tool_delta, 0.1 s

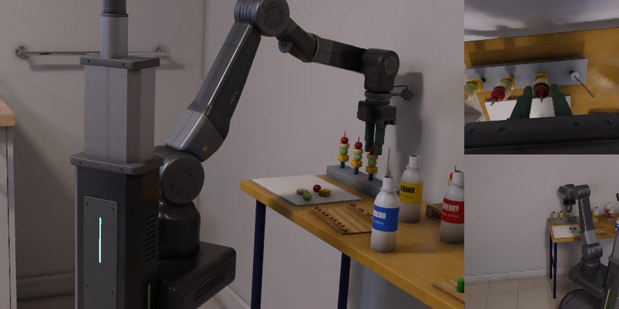R 389 416 1967, 0 100 0, 41 0 -91, 30. Base. Camera 1352, 1 22 98, 100 -4 0

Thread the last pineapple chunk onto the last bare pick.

R489500499 B500500500
